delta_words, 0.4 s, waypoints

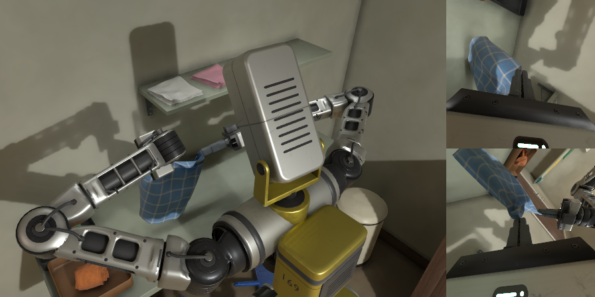R -51 658 859, -90 23 -36, 22 -47 -86, 2. L -212 614 757, -45 67 59, -43 -74 52, 2. Base. Camera 917, 0 60 80, 100 0 0

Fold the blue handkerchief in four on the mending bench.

R left 1 near 2 tipnear 2 cw 1 close 2 L right 0 tipaway 0 close 2
